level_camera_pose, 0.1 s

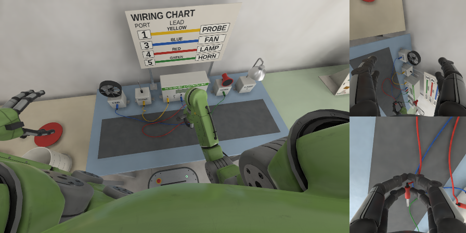R 90 713 322, 1 100 0, -48 1 88, 0, tips 18 -6 146, 18 6 146, -18 11 146, -18 -13 146. L -487 429 232, 1 71 71, 4 -71 71, 126, tips 18 74 147, 18 -74 147, -18 -74 147, -18 74 147. Base. Head -9 63. Camera 778, 0 89 45, 100 0 0
R523678331501600500452501588000t500500500i500500500m500500500r500500500 L378607308501571571504429571126t500500500i500500500m500500500r500500500 B500500500 E500500

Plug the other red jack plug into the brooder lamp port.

R523678331500600500452501588000t500505498i500493497m500491496r500510496 L378607308501570571504429570126 B501497501
